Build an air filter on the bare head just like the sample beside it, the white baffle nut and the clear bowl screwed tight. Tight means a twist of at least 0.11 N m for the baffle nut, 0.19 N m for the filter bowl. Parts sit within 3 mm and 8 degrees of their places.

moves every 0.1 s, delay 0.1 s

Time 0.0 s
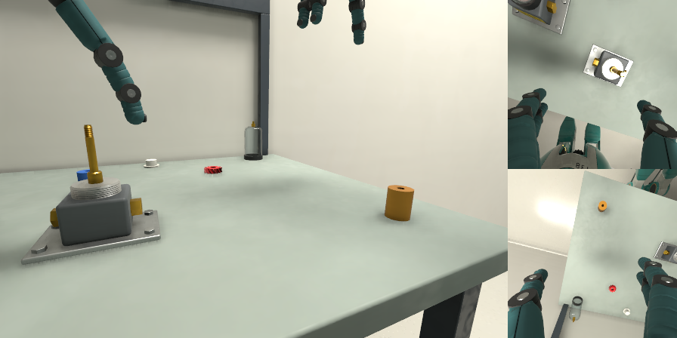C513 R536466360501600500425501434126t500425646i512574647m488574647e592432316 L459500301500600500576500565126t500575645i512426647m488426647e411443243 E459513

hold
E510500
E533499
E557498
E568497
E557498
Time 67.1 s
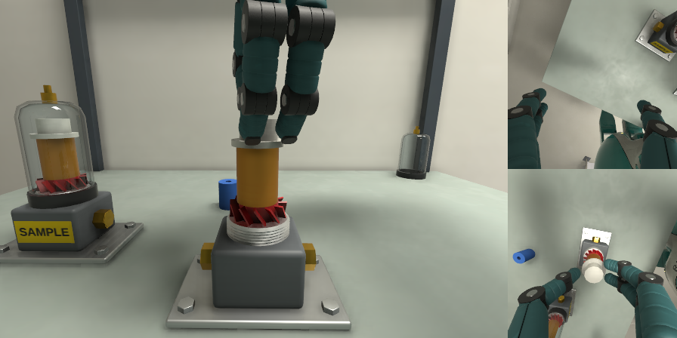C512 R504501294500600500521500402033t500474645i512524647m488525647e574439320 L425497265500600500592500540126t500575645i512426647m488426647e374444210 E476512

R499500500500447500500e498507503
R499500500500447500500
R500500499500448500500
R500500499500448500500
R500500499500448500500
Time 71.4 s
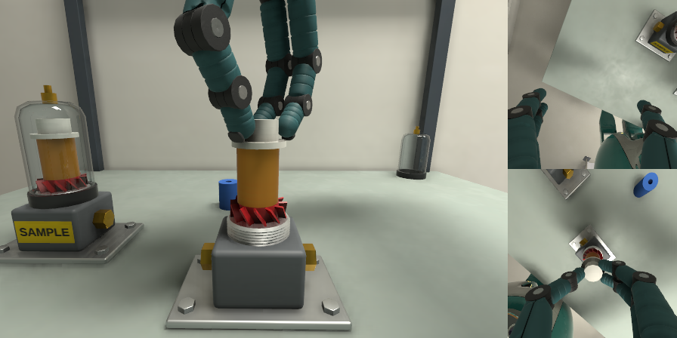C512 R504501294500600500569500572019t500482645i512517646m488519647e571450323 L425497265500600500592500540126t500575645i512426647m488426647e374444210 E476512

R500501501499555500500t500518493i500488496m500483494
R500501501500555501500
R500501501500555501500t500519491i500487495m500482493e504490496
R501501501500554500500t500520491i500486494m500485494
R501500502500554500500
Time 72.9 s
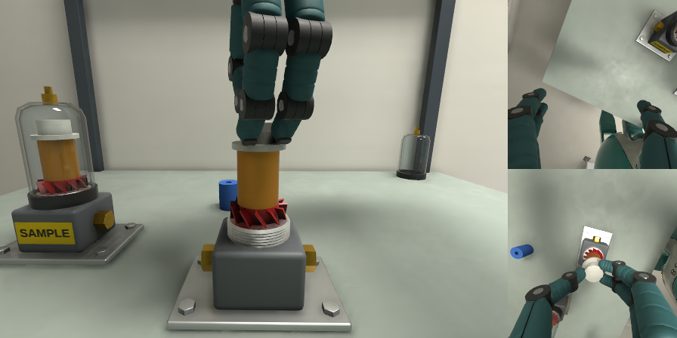C512 R504501294500600500527500404016t500483645i512517646m488517646e574440320 L425497265500600500592500540126t500575645i512426647m488426647e374444210 E476512

R502500501500510500500
R502500501501513500500
R502500500501514500500
R501500500500514500500e500494497
R501500501500514499500
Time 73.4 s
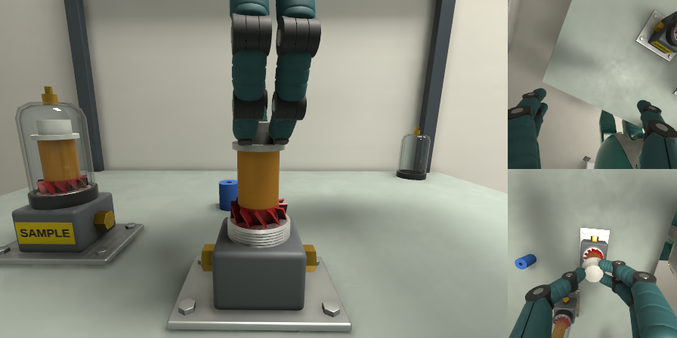C512 R504501294499600500509500400017t500483645i512516646m488517646e574439319 L425497265500600500592500540126t500575645i512426647m488426647e374444210 E476512

R502500501500514499500
R502500500500514500500t500521491m500482493
R502500500500514500500
R502500500500514500500
R501500501500514500500
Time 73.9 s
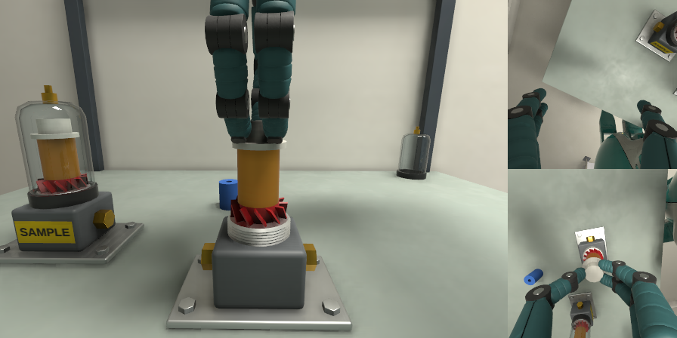C512 R504501294500600500482500402017t500483645i512516646m488517646e574437318 L425497265500600500592500540126t500575645i512426647m488426647e374444210 E476512

R501500501500513500500
R501500500501510500500
R501500500501507499500
R501500501500505499500
R501500501500505500500
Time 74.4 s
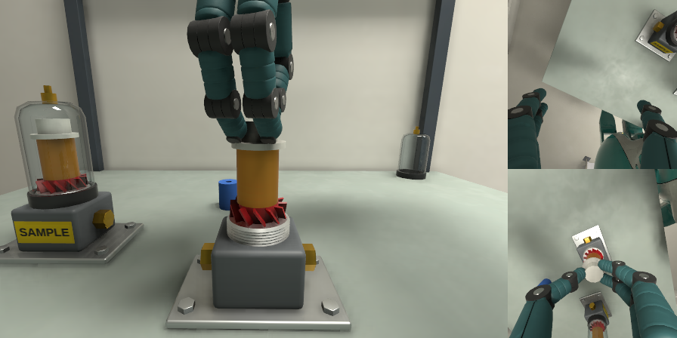C512 R504501294500600500463500407017t500483645i512516646m488517646e574436318 L425497265500600500592500540126t500575645i512426647m488426647e374444210 E476512

R501500501500505500500
R501500501500505500500
R500500501500505500500
R500500501500505500500
R500500500500499500500i500484494m500480492
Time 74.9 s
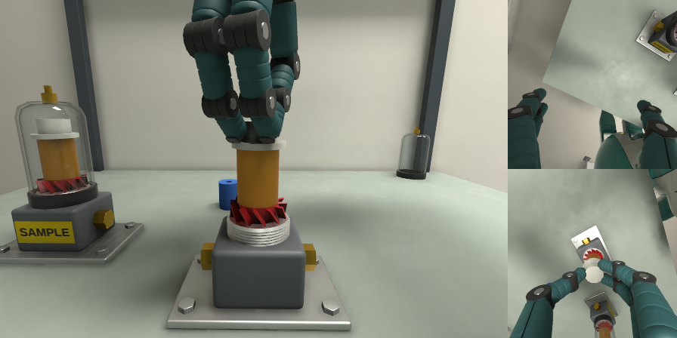C512 R504501294500600500455500411016t500483645i512516646m488518647e575436318 L425497265500600500592500540126t500575645i512426647m488426647e374444210 E476512

hold
hold
hold
R500500500500501500500
Rt500517492i500488495m500484494
Rt500507497i500495498m500494498
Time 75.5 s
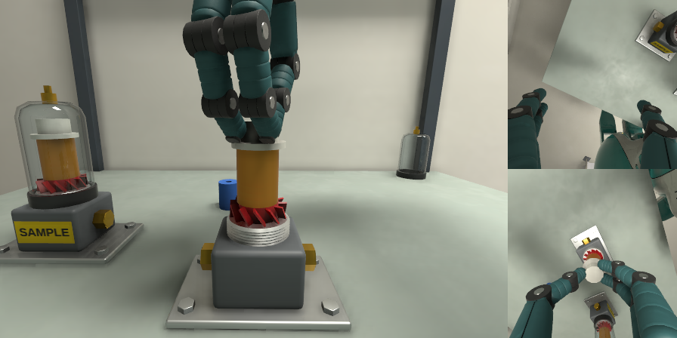C512 R504501294500600499456499410016t500483645i512516646m488518647e574436318 L425497265500600500592500540126t500575645i512426647m488426647e374444210 E476512

Rt500499500i500501500m500501500
Rt500498500i500502500m500502500
Rt500497500i500503500m500503500
R500500501t500497500i500504500m500504500
Rt500489500i500512500m500511500
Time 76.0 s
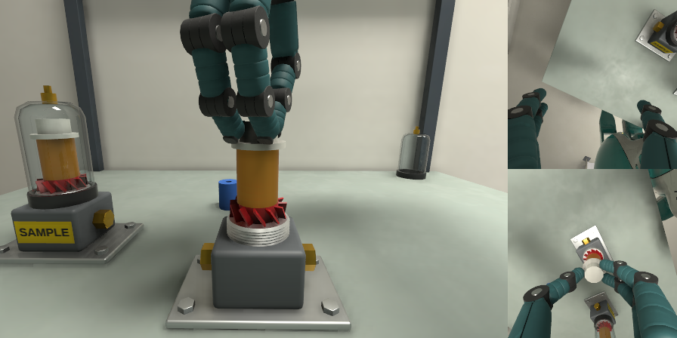C512 R504501294500600499455499410022t500480645i512518646m488521647e574436318 L425497265500600500592500540126t500575645i512426647m488426647e374444210 E476512

Rt500482500i500519500m500519499
Rt500481500i500519500m500518499
Ri500513500m500512500
Rm500505500
hold
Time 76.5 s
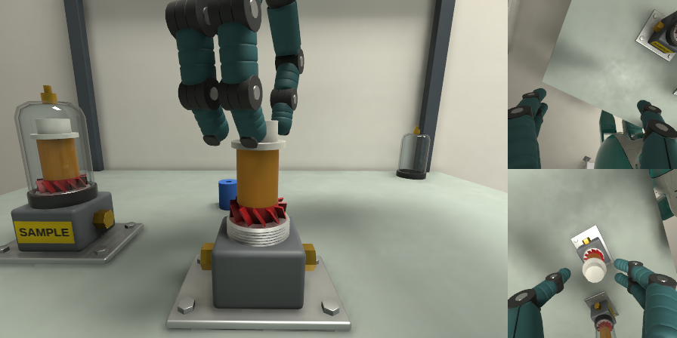C512 R504501294500600499455499411065t500459645i512540646m488541646e575436318 L425497265500600500592500540126t500575645i512426647m488426647e374444210 E476512

hold
R500499500
R500496500
R502485502500501500500
R505473505500502500500
R514467514500505500500
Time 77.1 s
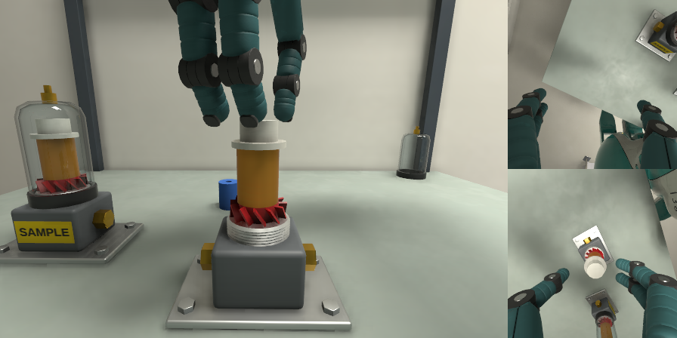C512 R505497295500600499454499411067t500458645i512541646m488542646e575435317 L425497265500600500592500540126t500575645i512426647m488426647e374444210 E476512

R524468525500508500500
R532477535500512500500
R537489539500515500500
R539499541500517499500
R539503541500518499500e533509484
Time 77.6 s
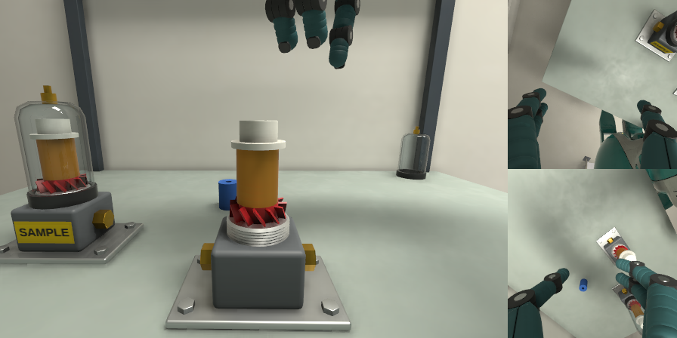C512 R520485311499600499437499422067t500458645i512541646m488542646e592435311 L425497265500600500592500540126t500575645i512426647m488426647e374444210 E476512

R539506542501519499500
R539506541501519499500
R539507541501519499500
R538507541501519500500
R538507541501519500500
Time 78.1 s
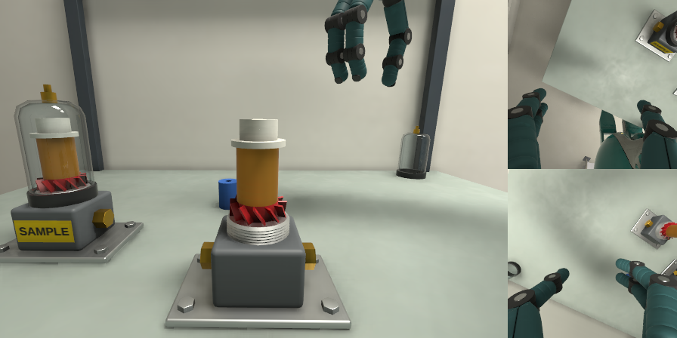C512 R539488330500600499416500445067t500458645i512541646m488542646e607441303 L425496265500600500592500540126t500575645i512426647m488426647e374444210 E476512

R539507541500519500500
R539508541500519499500
R539508541501519499500
R538507541501519499500e500502501
R538506541501519500500e496499504
